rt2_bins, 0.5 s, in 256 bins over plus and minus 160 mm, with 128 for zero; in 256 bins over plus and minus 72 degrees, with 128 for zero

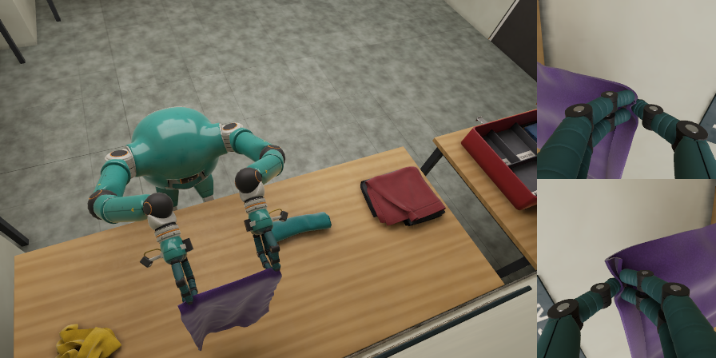R 766 -106 1269, 94 5 -33, -34 13 -93, 0, tips 0 -15 146, 12 1 145, -12 0 146. L 767 114 1270, 94 -4 -33, 33 13 93, 0, tips 0 14 144, 12 0 145, -12 -2 145. Base. Camera 1014 -76 2130, -48 27 -83, 37 92 8

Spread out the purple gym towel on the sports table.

0 138 128 109 128 126 128 255 128 128 128 128 128 128 128 128 128 139 128 109 128 126 128 255 128 128 128 128 128 128 128 128 128 128 128 128
